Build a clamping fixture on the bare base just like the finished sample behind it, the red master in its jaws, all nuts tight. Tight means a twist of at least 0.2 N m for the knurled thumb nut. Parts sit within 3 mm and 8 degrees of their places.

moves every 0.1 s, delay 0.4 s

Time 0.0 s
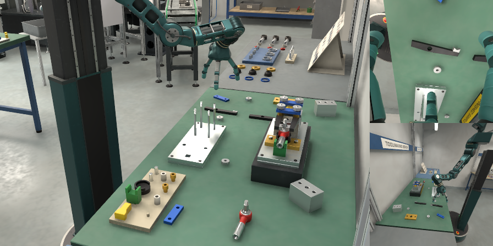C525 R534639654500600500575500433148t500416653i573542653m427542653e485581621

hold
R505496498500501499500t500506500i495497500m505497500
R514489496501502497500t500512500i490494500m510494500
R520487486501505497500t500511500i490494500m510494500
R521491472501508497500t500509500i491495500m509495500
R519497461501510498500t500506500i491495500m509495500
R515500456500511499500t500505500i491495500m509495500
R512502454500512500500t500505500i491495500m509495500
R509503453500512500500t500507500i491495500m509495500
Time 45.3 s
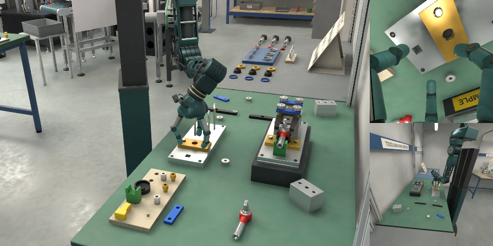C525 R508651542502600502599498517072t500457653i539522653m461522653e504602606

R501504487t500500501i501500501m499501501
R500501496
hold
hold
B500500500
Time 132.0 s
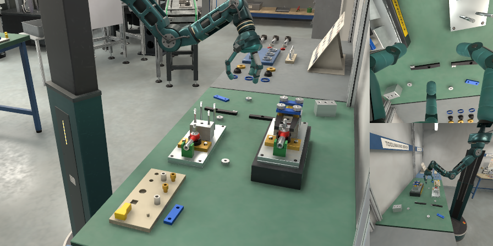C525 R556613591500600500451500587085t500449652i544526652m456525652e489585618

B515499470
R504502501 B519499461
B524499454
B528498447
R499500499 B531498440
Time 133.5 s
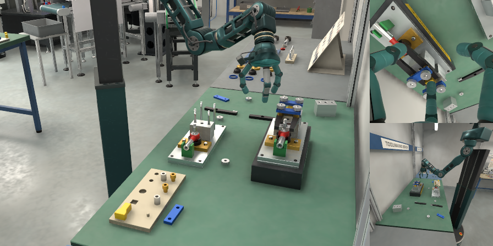C525 R560613542500600500503500600085t500449652i544526652m456525652e518585598

B535497432
B532497438
B528498445
R499499500 B525498453
B521498460
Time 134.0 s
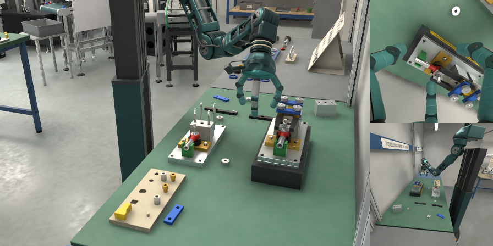C525 R551613517500600500532500595085t500449652i544526652m456525652e527585583

B517499468
R500500501 B512499478
R500500501500499500500 B507499486
R500500501
hold
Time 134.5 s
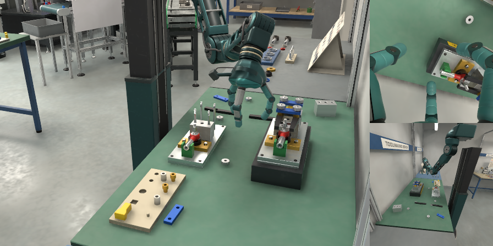C525 R542613502500600500550500587085t500449652i544526652m456525652e530585573

R499499501
hold
hold
hold
hold
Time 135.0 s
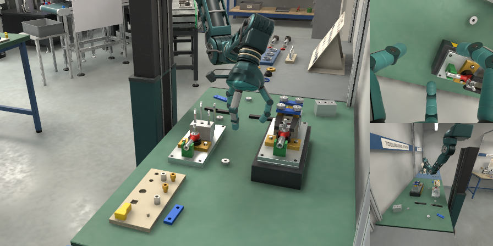C525 R541613501500600500551500586085t500449652i544526652m456525652e531585572

hold
R500497501 B500500500
R500486500
R501472501
R506461508500498500500
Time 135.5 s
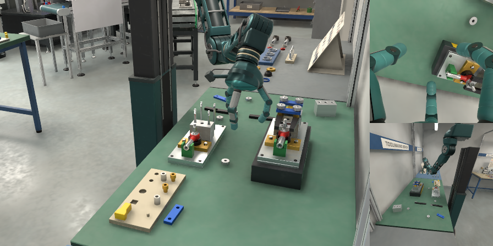C525 R540613500500600500552500586085t500449652i544526652m456525652e531585572

R514459519500495500500
R526476534500492500500
R536498547501489500500
R540511553501486500500
R541514553499485500500
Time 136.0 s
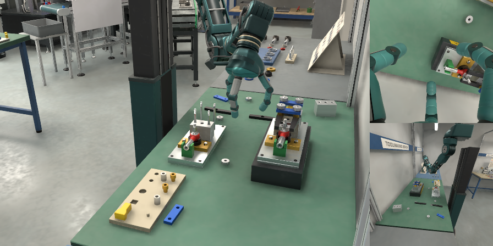C525 R542600503500600499550500587085t500449652i544526652m456525652e534581568

R540515552495485498500
R539515552491484494500
R537516553484482489500
R537516553479483483500
R536515553478490476500
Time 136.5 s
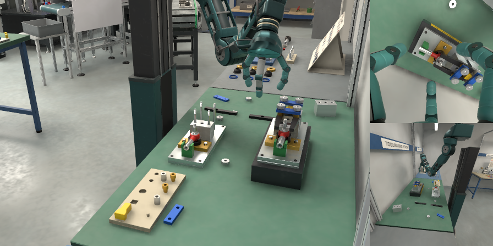C525 R561600528501600497529503596085t500449652i544526652m456525652e540592587

R534514552481498470500
R530513545492509467500
R527512537504518464500
R525512531514523464500
R524511529522524465500
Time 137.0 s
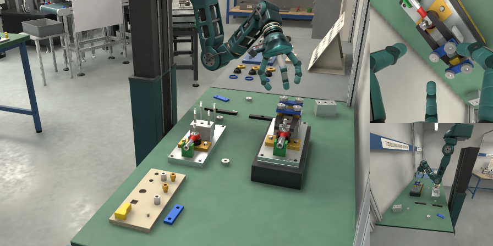C525 R582608556533589467510531594085t500449652i544526652m456525652e517603621

R523509529529524468500
R522508528533524472500
R521507527536523475500
R520507525538522478500
R519507524540522481500
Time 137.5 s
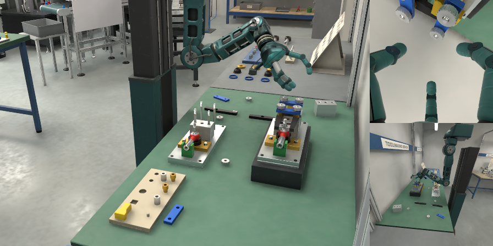C525 R597613575567562460556492583085t500449652i544526652m456525652e509603623

R519507523541522483500
R519506522542522484500
R519505523542522485500
R519505523542522487500
R518506523543523488500
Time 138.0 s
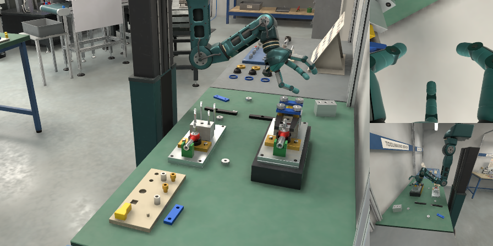C525 R607617590577556469563426524085t500449652i544526652m456525652e518603622

R518506522542524490500
R519505522542524492500
R520505523542526495500
R521505523542527499500
R521505524539529504500
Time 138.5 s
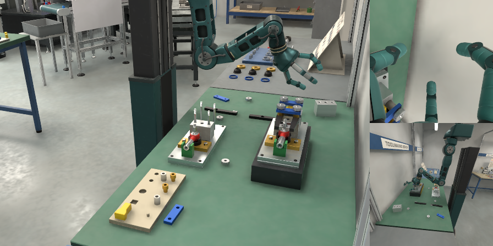C525 R617621603579558479536429439085t500449652i544526652m456525652e520603621

R521504523536531509500
R522504523530533516500
R522504523525534522500
R523505525520537524500
R524507527515539524500
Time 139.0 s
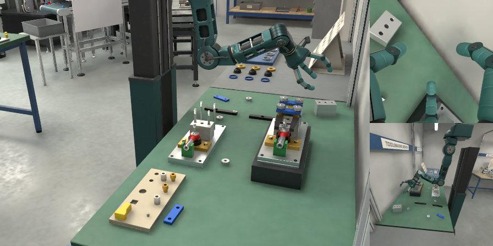C525 R627624617569571487490492401085t500449652i544526652m456525652e526603620

R526510531510540522500
R526514533506538519500
R520516527502526514500
R513519516500510509500
R506527507500502504500
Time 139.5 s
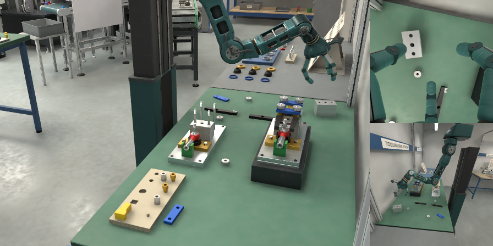C525 R638629630523596486427508432085t500449652i544526652m456525652e553594625

R501535502500500501500
R499537499
R499534499
R500522500
R500509500
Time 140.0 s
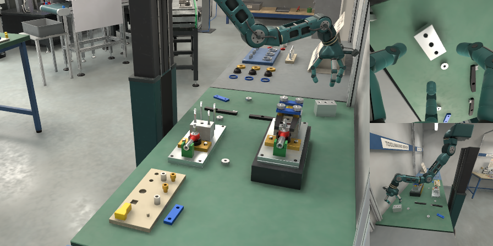C525 R646641641498599484410492458085t500449652i544526652m456525652e566585631

hold
hold
hold
hold
R499509500
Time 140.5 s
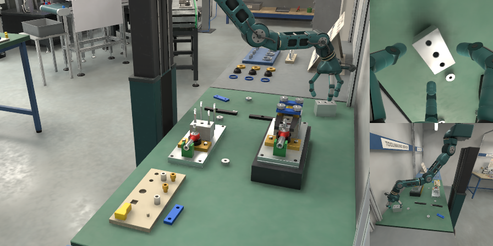C525 R645653641499599484410492458085t500449652i544526652m456525652e566585631

R499518500
R499520500
R500517500
R500510500
hold
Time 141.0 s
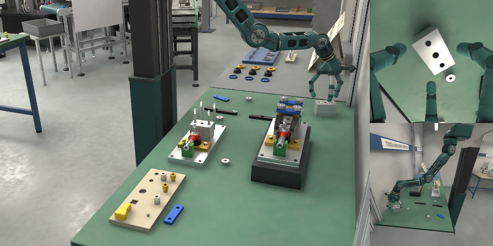C525 R645655641499599484410492458085t500449652i544526652m456525652e566585631

hold
Rt500503500i497499500m503499500
Rt500505500i496497500m504497500
Rt500505500
Rt500505500i496498500m504498500
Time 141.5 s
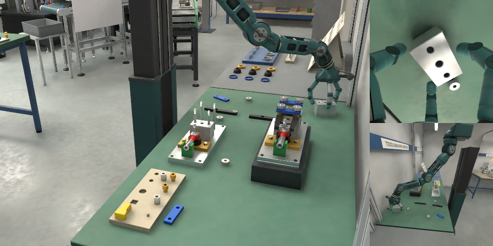C525 R645661641499599484410492458085t500449652i544526652m456525652e567584632

Rt500505500i496498500m504498500
Rt500504500i496498500m504498500
Rt500504500i496498500m504498500
Rt500504500i501500500m504498500
Rt500505500m504498500
Rm504498500
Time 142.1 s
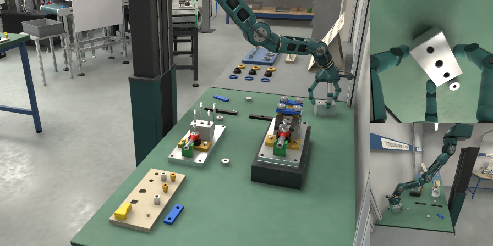C525 R645661641499599484410492458072t500457652i539523652m462522652e567584631

Rt500505500m504498500
Rt500505500m504498500
Rt500505500m504497500
Rt500505500m505497500
R500500499t500501500i499500500
